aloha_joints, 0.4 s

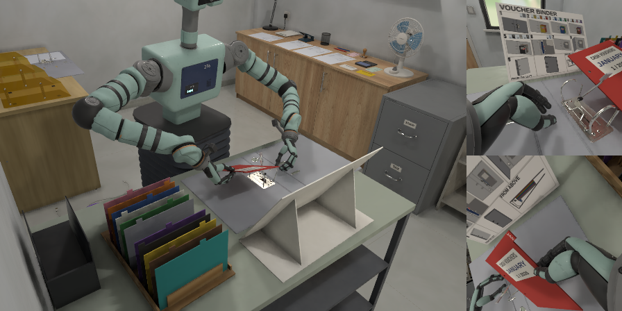R joints 63 83 -75 118 109 -30 125, 463 -174 913, 9 97 -22, 38 -24 -89, 0, tips 14 33 104, 17 42 105, 5 43 105. L joints 39 50 -48 107 63 -37 72, 487 68 838, -12 -70 -70, -99 17 0, 13, tips 13 -26 105, 18 -52 105, 4 -53 105. Torso joints 229. Base. Camera 1146 -902 1601, -58 62 -53, 72 70 3
[0.683, 0.876, -0.845, 1.872, 1.098, -0.653, 1.248, 0.17, 0.013, -0.026, 0.105, 0.018, -0.052, 0.105, 0.004, -0.053, 0.105, 1.094, 1.452, -1.309, 2.058, 1.904, -0.519, 2.176, 0.00, 0.014, 0.033, 0.104, 0.017, 0.042, 0.105, 0.005, 0.043, 0.105, 0.229, 0.000, 0.000, 0.000]

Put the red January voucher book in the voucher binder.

[0.683, 0.876, -0.845, 1.872, 1.098, -0.653, 1.248, 0.17, 0.012, -0.026, 0.105, 0.018, -0.052, 0.106, 0.004, -0.053, 0.105, 1.138, 1.426, -1.304, 1.990, 2.163, -0.708, 2.208, 0.00, 0.014, 0.052, 0.095, 0.017, 0.030, 0.100, 0.004, 0.039, 0.102, 0.229, 0.000, 0.000, 0.000]
